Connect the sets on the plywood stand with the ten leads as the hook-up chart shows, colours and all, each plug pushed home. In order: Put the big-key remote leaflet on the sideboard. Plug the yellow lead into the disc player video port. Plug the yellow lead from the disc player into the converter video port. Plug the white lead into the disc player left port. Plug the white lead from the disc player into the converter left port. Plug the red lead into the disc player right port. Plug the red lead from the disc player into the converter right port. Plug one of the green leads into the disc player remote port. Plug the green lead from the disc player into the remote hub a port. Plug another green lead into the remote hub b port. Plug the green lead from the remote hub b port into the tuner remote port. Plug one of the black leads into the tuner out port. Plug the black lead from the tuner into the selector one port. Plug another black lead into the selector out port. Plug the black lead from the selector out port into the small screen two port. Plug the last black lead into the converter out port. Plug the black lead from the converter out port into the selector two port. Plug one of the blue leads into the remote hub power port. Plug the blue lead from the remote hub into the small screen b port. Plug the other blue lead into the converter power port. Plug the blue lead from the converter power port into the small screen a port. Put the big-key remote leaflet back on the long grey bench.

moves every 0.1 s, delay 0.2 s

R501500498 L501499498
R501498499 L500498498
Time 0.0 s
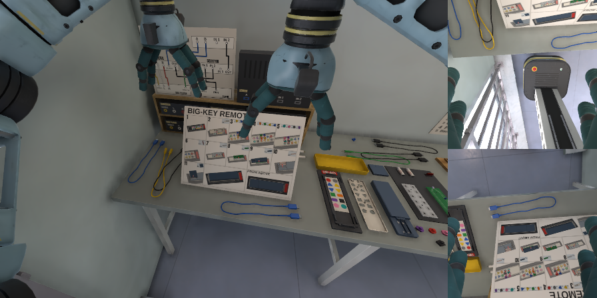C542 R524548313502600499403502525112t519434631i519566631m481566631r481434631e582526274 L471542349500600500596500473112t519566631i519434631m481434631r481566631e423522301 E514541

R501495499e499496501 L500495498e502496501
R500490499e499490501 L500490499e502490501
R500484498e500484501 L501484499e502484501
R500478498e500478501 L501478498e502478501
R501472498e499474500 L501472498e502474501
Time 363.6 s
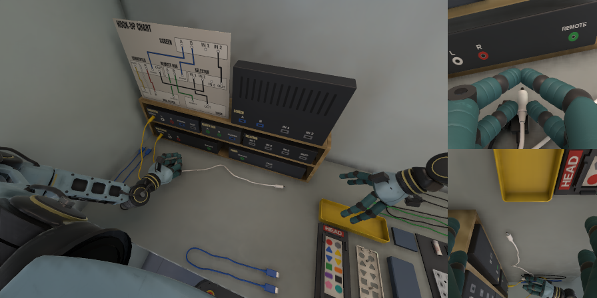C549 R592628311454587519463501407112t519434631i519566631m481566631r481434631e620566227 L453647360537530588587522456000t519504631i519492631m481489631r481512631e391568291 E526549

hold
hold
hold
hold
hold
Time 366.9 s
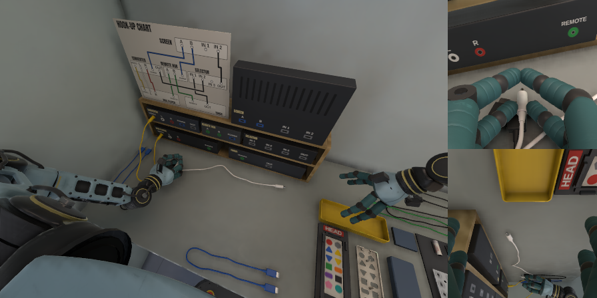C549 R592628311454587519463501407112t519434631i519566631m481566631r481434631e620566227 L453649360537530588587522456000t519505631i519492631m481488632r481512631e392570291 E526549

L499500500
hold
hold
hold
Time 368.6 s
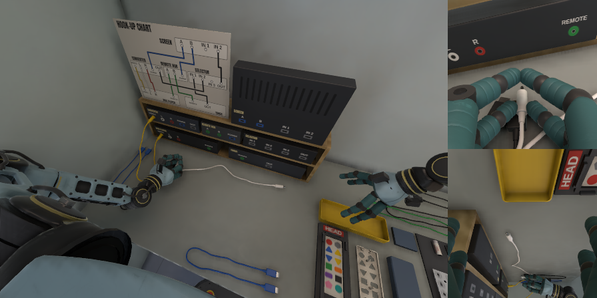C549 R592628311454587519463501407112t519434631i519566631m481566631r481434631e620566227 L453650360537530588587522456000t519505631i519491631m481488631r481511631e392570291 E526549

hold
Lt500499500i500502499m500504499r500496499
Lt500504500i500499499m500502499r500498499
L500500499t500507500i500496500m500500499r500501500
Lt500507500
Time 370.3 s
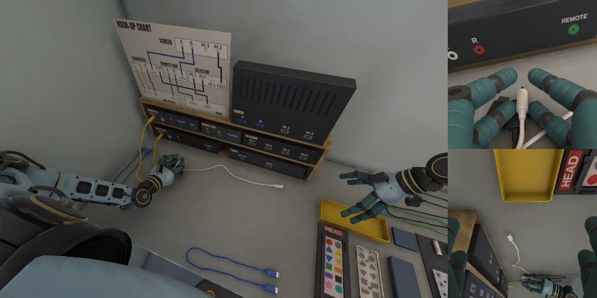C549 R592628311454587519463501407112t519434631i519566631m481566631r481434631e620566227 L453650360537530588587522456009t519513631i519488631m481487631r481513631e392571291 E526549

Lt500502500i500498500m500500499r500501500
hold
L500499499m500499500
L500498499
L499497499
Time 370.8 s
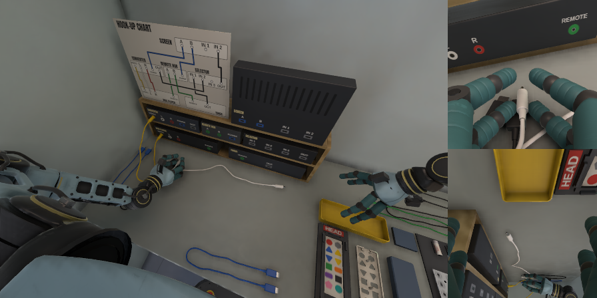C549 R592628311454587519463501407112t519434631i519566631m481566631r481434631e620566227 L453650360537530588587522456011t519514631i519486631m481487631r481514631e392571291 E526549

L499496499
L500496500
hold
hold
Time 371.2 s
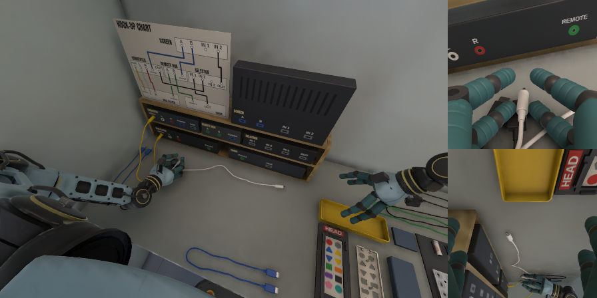C549 R592628311454587519463501407112t519434631i519566631m481566631r481434631e620566227 L453650360537530588587522456013t519515631i519486631m481486631r481514631e392570291 E526549

L500499499
hold
hold
L499500499500501500500
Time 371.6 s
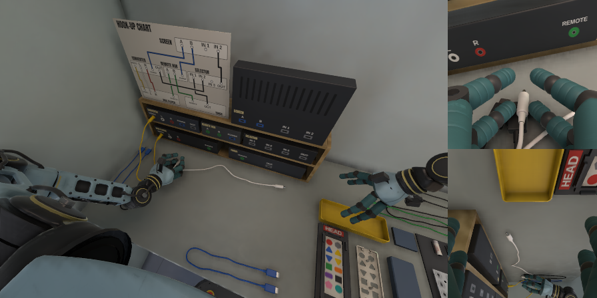C549 R592628311454587519463501407112t519434631i519566631m481566631r481434631e620566227 L453649360537530588587522456013t519515631i519486631m481486631r481514631e392570291 E526549

L499500499499502500500
L499499499499503500500
L499499499499504500500
L500499498
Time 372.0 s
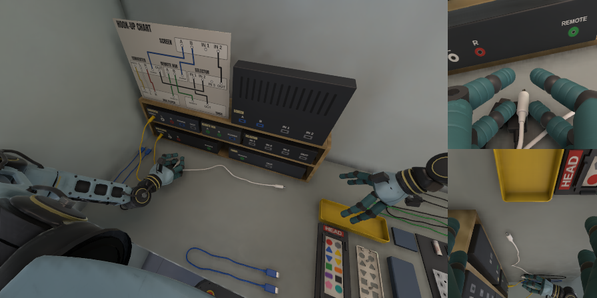C549 R592628311454587519463501407112t519434631i519566631m481566631r481434631e620566227 L453649360537530588587522455013t519515631i519486631m481486631r481514631e392570291 E526549

L500500498500503500500
L500500498
hold
L500499499500501500500
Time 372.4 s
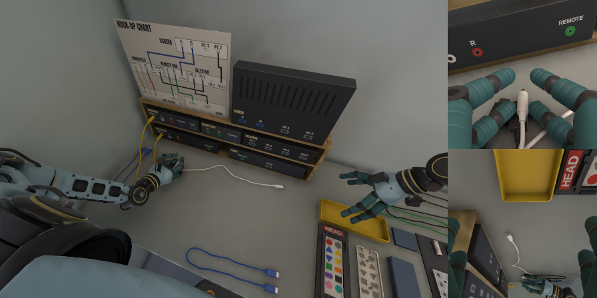C549 R592628311454587519463501407112t519434631i519566631m481566631r481434631e620566227 L453649360541531586585521452013t519515631i519486631m481486631r481514631e391569291 E526549

Lt500495500i500505500m500505500r500495500
L500499499
Lt500495500i500505500m500505500r500495500
Lt500495500i500505500m500500499r500501500
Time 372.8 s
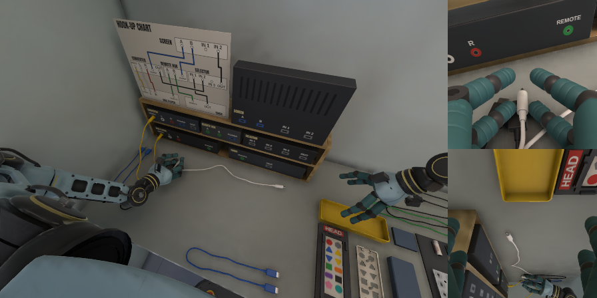C549 R592628311454587519463501407112t519434631i519566631m481566631r481434631e620566227 L453649360542531585585521451011t519514631i519486631m481487631r481514631e391569291 E526549

Lt500495500i500505500m500500499
Lt500499500i500501500m500503499r500496499
Lt500498498i500505497m500509497r500491497
Lt500494496i500510494m500514494r500485494
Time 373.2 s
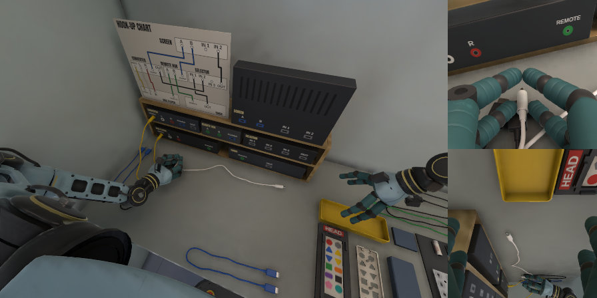C549 R592628311454587519463501407112t519434631i519566631m481566631r481434631e620566227 L453649360542531585585521451000t519507631i519492631m481487631r481514632e391569291 E526549

Lt500491495i500515492m500519492r500481491
Li500513493m500518492
hold
Lr500482492
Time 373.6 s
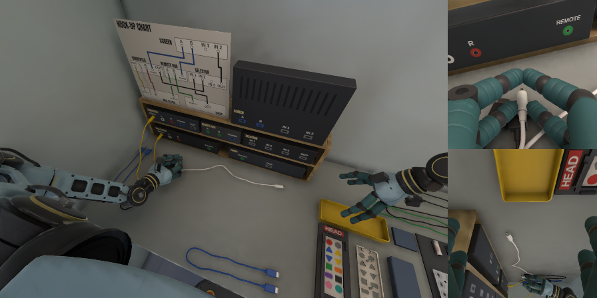C549 R592628311454587519463501407112t519434631i519566631m481566631r481434631e620566227 L453649360542531585585521451000t519506630i519495630m481489631r481511631e391569291 E526549

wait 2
L499494499
L499488499
L498483500
L497482502501500500500
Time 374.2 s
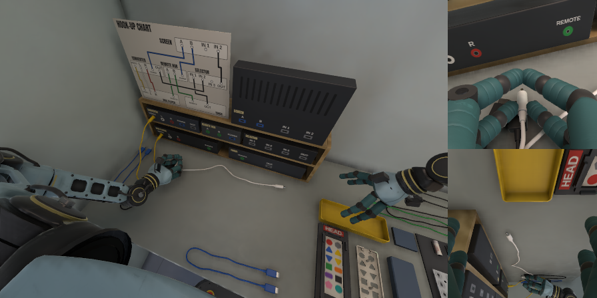C549 R592628311454587519463501407112t519434631i519566631m481566631r481434631e620566227 L453649360542531585585521451000t519506630i519495630m481489631r481511631e391568291 E526549

L494486505503499500500
L491490508504497500500
L486494512505496500500
L482496516506496500500
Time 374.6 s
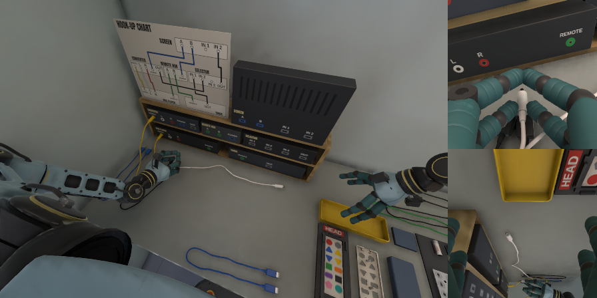C549 R592628311454587519463501407112t519434631i519566631m481566631r481434631e620566227 L452644361541530586585522452000t519506630i519495630m481489631r481511631e390564291 E526549

L480498520506496500500
L480499523506496499500
L479499524506496499500
L477499526506496499500
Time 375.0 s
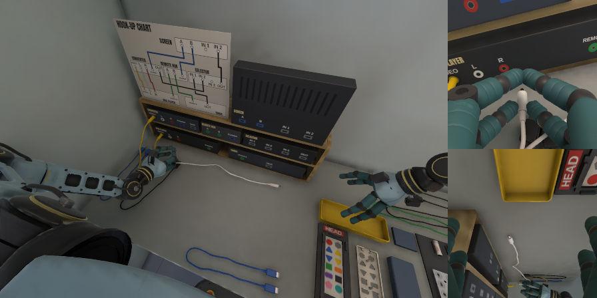C549 R592628311454587519463501407112t519434631i519566631m481566631r481434631e620566227 L446643367538524589587524457000t519506630i519495630m481489631r481511631e390565291 E526549

L479499526506497500500
L483500526505497500500
L487503526
L490507525
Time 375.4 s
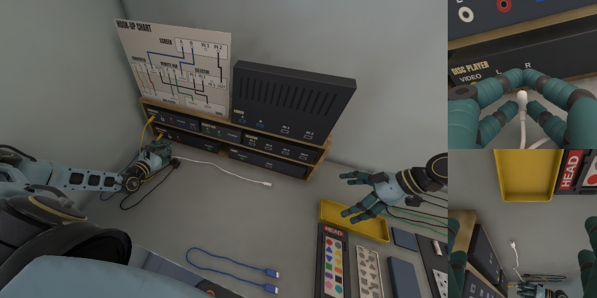C549 R592628311454587519463501407112t519434631i519566631m481566631r481434631e620566227 L440643375535518592588526462000t519506630i519495630m481489631r481511631e391568292 E526549

L492507521
L494506516
hold
L498501504
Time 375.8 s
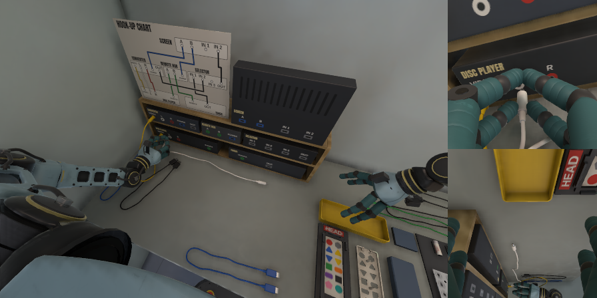C549 R592628311454587519463501407112t519434631i519566631m481566631r481434631e620566227 L436645383534516593589527463000t519506630i519495630m481489631r481511631e393572293 E526549

hold
hold
hold
L501499499501500500500
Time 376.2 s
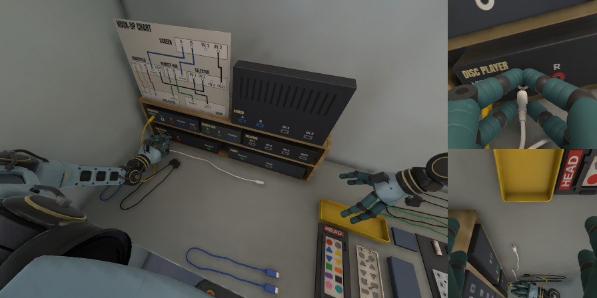C549 R592628311454587519463501407112t519434631i519566631m481566631r481434631e620566227 L436645385533516593589527463000t519506630i519495630m481489631r481511631e394574293 E526549

hold
L502499499502500499500
L502499500
L502499500
L502498501
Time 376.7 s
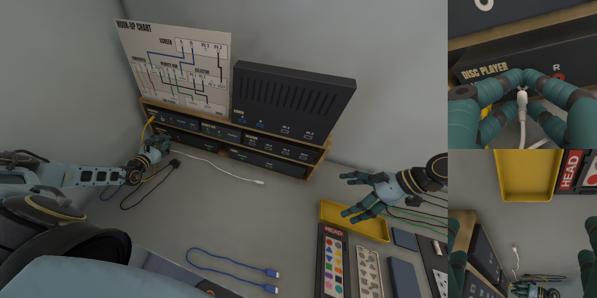C549 R592628311454587519463501407112t519434631i519566631m481566631r481434631e620566227 L436645385533515593589527464000t519506630i519495630m481489631r481511631e395575293 E526549

L502499500501500500500
L501499500
hold
L500499499
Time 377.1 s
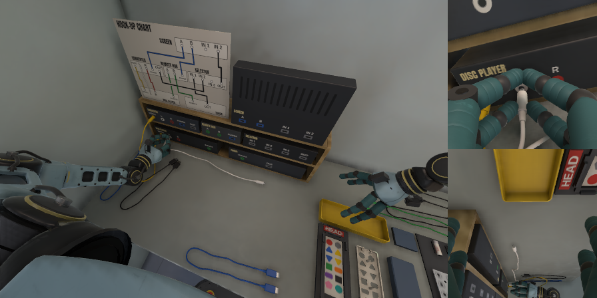C549 R592628311454587519463501407112t519434631i519566631m481566631r481434631e620566227 L437645386533514593589527464000t519506630i519495630m481489631r481511631e395575293 E526549

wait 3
L499498500
hold
L499498501
hold
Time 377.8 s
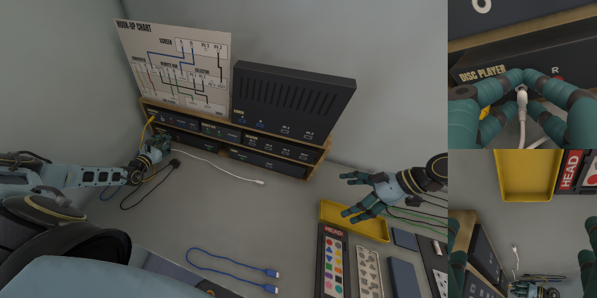C549 R592628311454587519463501407112t519434631i519566631m481566631r481434631e620566227 L437645386533514593589527464000t519506630i519495630m481489631r481511631e395575293 E526549

L500499501
L500499501
L501499502
hold
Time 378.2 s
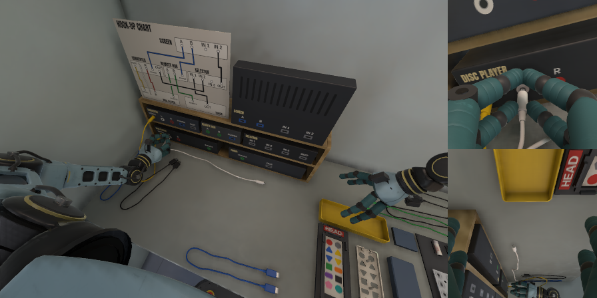C549 R592628311454587519463501407112t519434631i519566631m481566631r481434631e620566227 L436645386533514593589527464000t519506630i519495630m481489631r481511631e395576294 E526549

L502500502
L502500502
L500499499
hold
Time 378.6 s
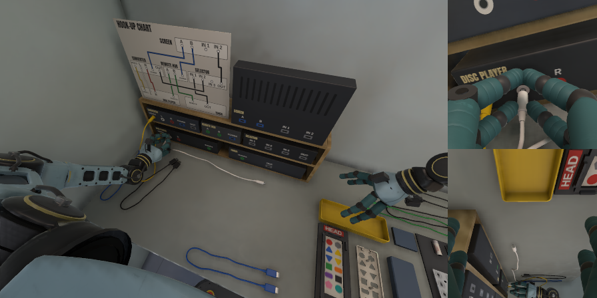C549 R592628311454587519463501407112t519434631i519566631m481566631r481434631e620566227 L436645387533514593589527464000t519506630i519495630m481489631r481511631e395576294 E526549

hold
hold
hold
hold
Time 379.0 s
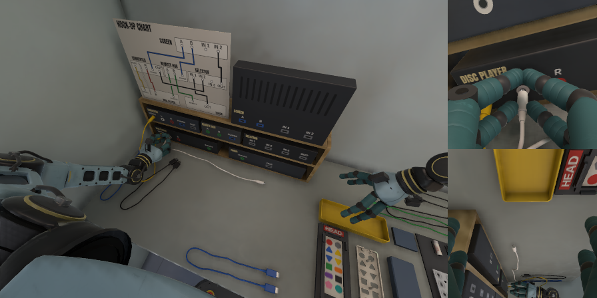C549 R592628311454587519463501407112t519434631i519566631m481566631r481434631e620566227 L436645387533514593589527464000t519506630i519495630m481489631r481511631e395576294 E526549

L501499498t500490495i500516491m500521489r500478489
L502499498t500482490i500527482m500532480r500467480
Lt500478486i500532475m500538473r500462473
Lt500478486i500532475
Li500532475
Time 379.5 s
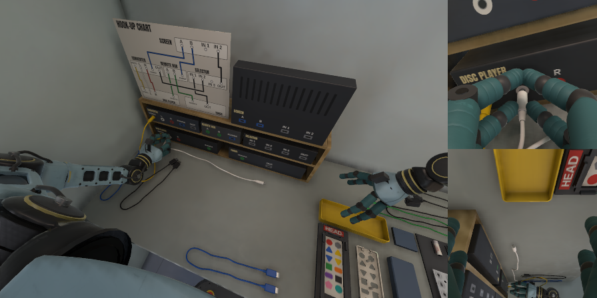C549 R592628311454587519463501407112t519434631i519566631m481566631r481434631e620566227 L437645387533514593589527464000t519505629i519495629m481489631r481511631e395576294 E526549

hold
hold
L501499499
L501499501
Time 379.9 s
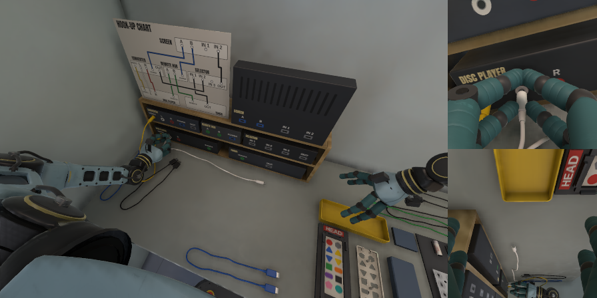C549 R592628311454587519463501407112t519434631i519566631m481566631r481434631e620566227 L437645387533514593589527464000t519505629i519495629m481490631r481510631e395576294 E526549

L501499503
L501499504
L502500505
L502500503
hold
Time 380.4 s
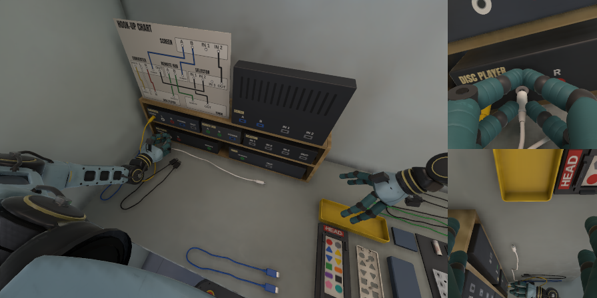C549 R592628311454587519463501407112t519434631i519566631m481566631r481434631e620567227 L437645388533514593589527464000t519505629i519495629m481490631r481510631e396576294 E526549

L503499502
L503498502
L503497503
L502497503
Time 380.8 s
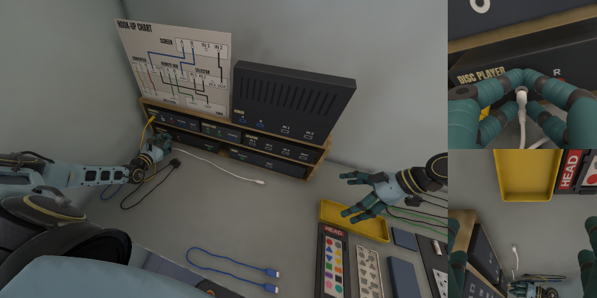C549 R592628311454587519463501407112t519434631i519566631m481566631r481434631e620567227 L437646388533514593589527464000t519505629i519495629m481490631r481510631e396577294 E526549

hold
L501498503
hold
L501499503
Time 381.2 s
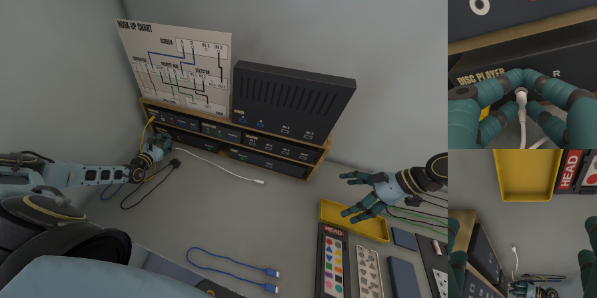C549 R592628311454587519463501407112t519434631i519566631m481566631r481434631e620567228 L438645388533514593589527464000t519505629i519495629m481490631r481510631e396576295 E526549

hold
hold
hold
hold
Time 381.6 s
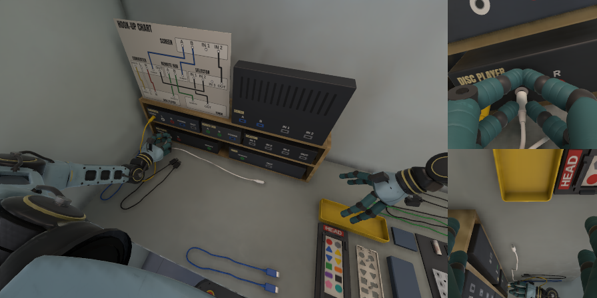C549 R592628311454587519463501407112t519434631i519566631m481566631r481434631e620567228 L437645388533515593589527464000t519505629i519495629m481490631r481510631e396576295 E526549

hold
L501499504
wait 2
L502499504
hold
